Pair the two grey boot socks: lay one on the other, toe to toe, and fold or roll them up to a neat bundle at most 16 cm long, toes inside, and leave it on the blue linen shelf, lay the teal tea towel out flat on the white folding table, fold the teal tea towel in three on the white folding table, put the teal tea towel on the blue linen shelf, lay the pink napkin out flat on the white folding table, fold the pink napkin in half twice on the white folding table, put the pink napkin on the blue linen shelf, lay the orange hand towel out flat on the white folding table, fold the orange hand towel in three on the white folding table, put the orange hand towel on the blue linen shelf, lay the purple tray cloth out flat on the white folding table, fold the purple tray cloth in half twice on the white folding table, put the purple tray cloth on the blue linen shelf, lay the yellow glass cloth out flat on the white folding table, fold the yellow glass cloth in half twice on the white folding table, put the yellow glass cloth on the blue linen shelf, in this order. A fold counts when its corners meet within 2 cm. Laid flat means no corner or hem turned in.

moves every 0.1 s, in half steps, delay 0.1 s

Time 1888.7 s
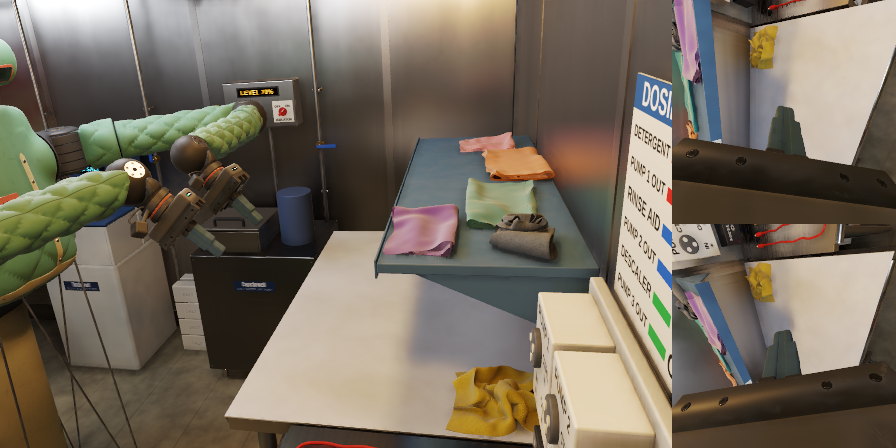C520 R436597495572570495431572504000e319565399 L448598539566569471437572527000e424558680

R500542503e509552505 L499542502e501554496
R500542503e509552505 L499542502e501552496
R497542503e507550504 L497544503e501552496
R497542503e507550504 L497544503e501552496
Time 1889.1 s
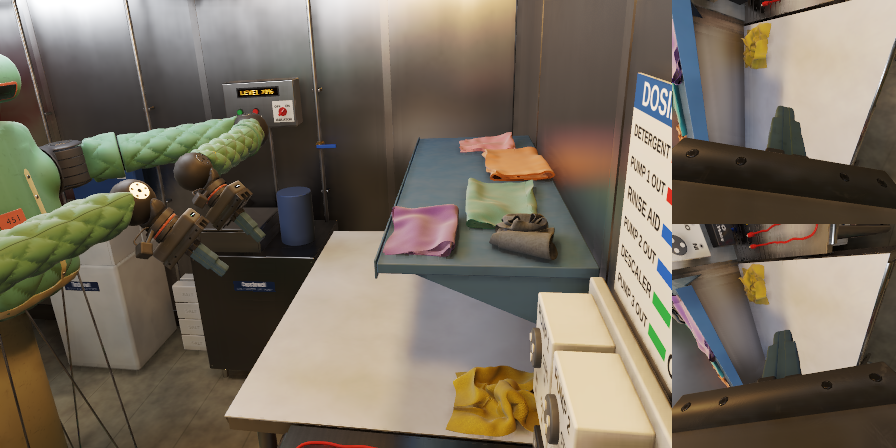C520 R436607495572570495431572504000e319575399 L449608538566569471436572527000e424568680

R497542503e507552504 L497542503e501552496
R497540503e507550504 L497540503e501550496
R497542503e507550504 L499542502e501552496
R499542502e507550504 L499542502e501554496
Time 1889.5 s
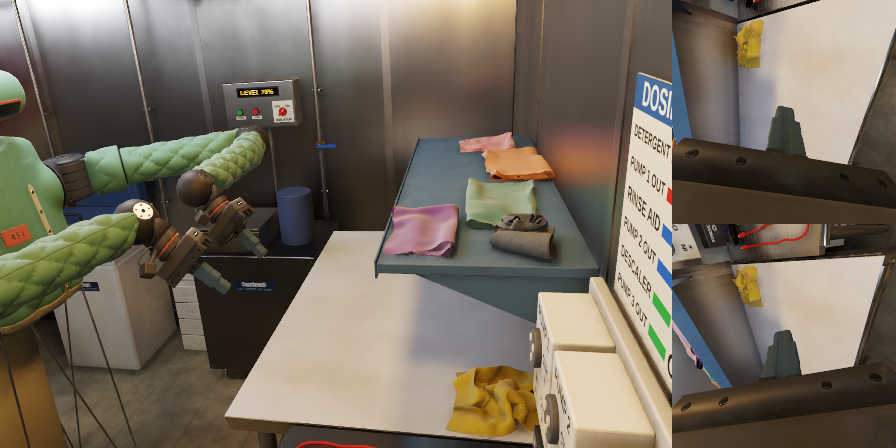C520 R436617495572570495431572504000e319585399 L448618539566569471437572527000e424578680

R500544503e507552504 L497544503e501554496
R497544503e507552504 L497544503e500552497
R497540503e507550504 L500540503e501550496
R497540503e507550504 L497542503e501552496
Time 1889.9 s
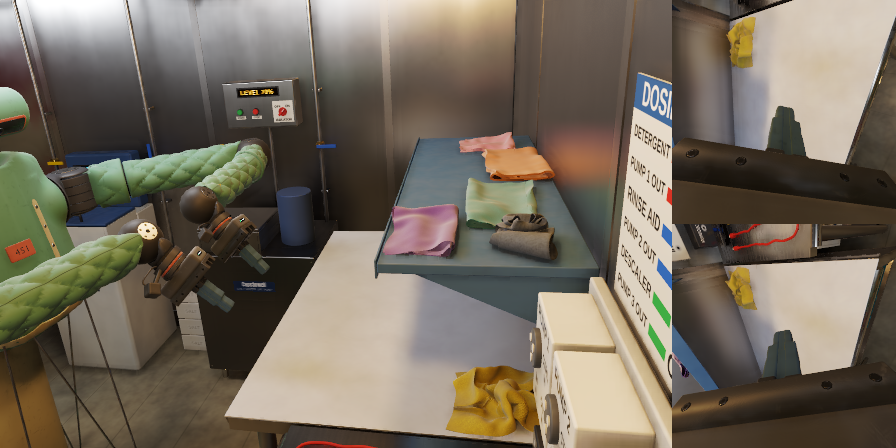C520 R436627495572570495431572504000e319595399 L449628539566569471437572527000e424588680

R497542503e507550504 L497542503e501552496
R499540502e507550504 L499540502e501552496
R499536502e507548504 L499536502e501550496
R499532504e507544504 L497532503e501546496
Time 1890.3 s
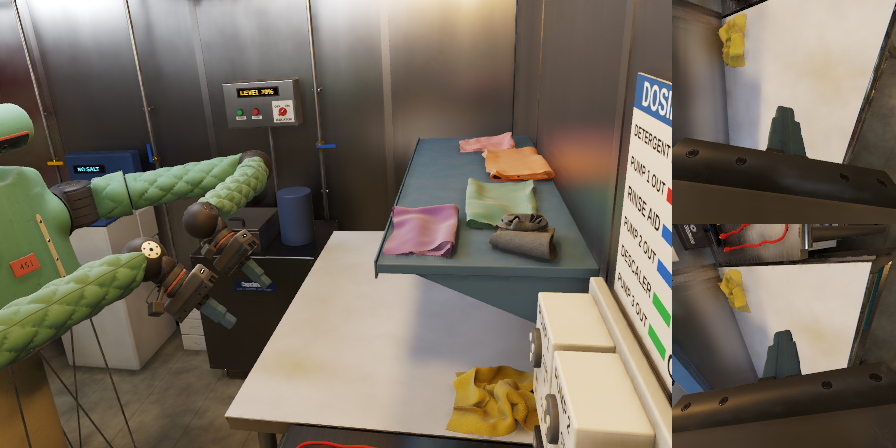C520 R436637495572570495431572504000e319605399 L448637539566569471436572527000e424598680

R499520504 L497520503
R499512502e509520502 L497512503e501522496
hold
hold
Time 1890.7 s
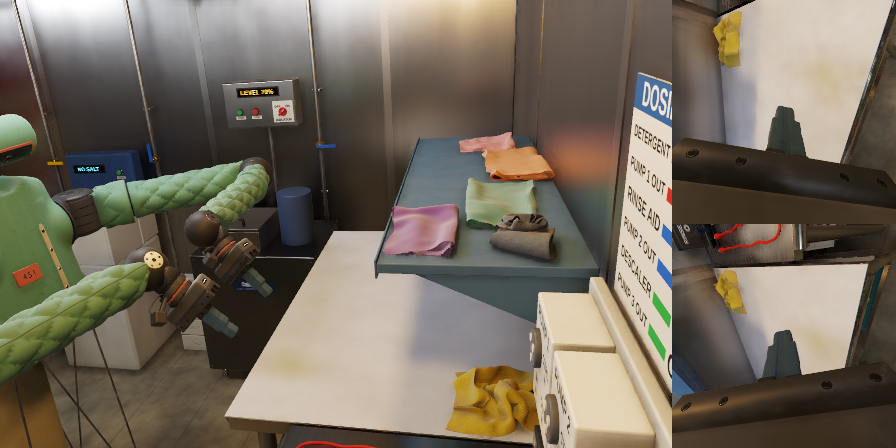C520 R436641495572570495431572504000e320610399 L448642539566569471437572527000e423604680

hold
L499500502
hold
hold
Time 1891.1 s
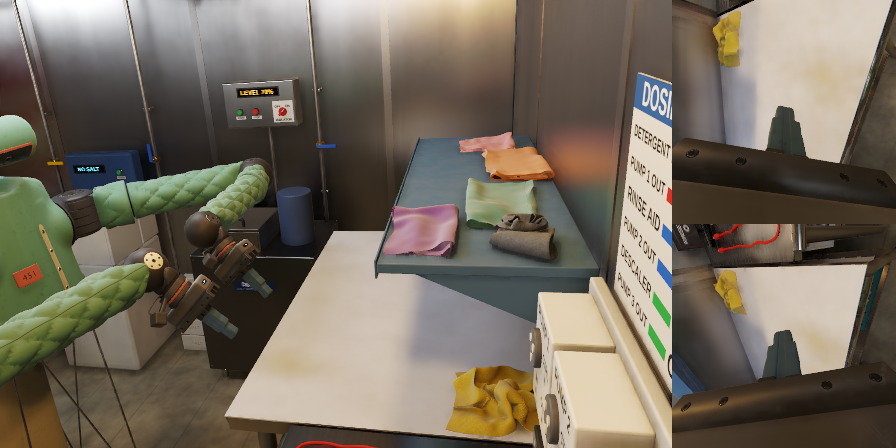C520 R436641495572570495431572504000e319611399 L448642539566569471436572527000e423605680

R508500499 L507502501
R518506494 L518504497
R535514490 L536512491
R549520486 L553520487
